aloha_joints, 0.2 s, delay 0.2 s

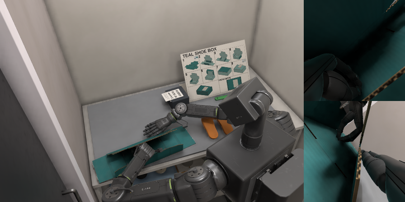R joints 52 16 -61 59 109 -45 -81, 593 45 12, 21 42 -88, 3 90 43, 22, tips 37 90 62, 22 120 81, 4 128 87, -15 122 82, -33 103 72. L joints 63 58 -86 115 32 -55 62, 513 193 26, 6 -1 -100, -98 20 -6, 0, tips 12 -37 102, 18 -45 104, 4 -46 104, -10 -48 103, -23 -50 92. Torso joints 727. Base. Camera -301 579 1203, 64 -38 -67, -57 -81 -9
[1.092, 1.010, -1.500, 2.008, 0.565, -0.953, 1.086, 0.00, 0.012, -0.037, 0.102, 0.018, -0.045, 0.104, 0.004, -0.046, 0.104, -0.010, -0.048, 0.103, -0.023, -0.050, 0.092, 0.915, 0.274, -1.065, 1.035, 1.895, -0.791, -1.416, 0.27, 0.037, 0.090, 0.062, 0.022, 0.120, 0.081, 0.004, 0.128, 0.087, -0.015, 0.122, 0.082, -0.033, 0.103, 0.072, 0.727, 0.000, 0.000, 0.000]

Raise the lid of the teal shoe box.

[1.088, 1.005, -1.504, 1.997, 0.565, -0.949, 1.084, 0.01, 0.013, -0.035, 0.103, 0.018, -0.045, 0.104, 0.004, -0.046, 0.104, -0.010, -0.048, 0.103, -0.023, -0.050, 0.092, 0.914, 0.272, -1.069, 1.036, 1.887, -0.785, -1.422, 0.29, 0.044, 0.087, 0.063, 0.022, 0.121, 0.081, 0.004, 0.127, 0.087, -0.015, 0.122, 0.082, -0.033, 0.103, 0.071, 0.727, 0.000, 0.000, 0.000]
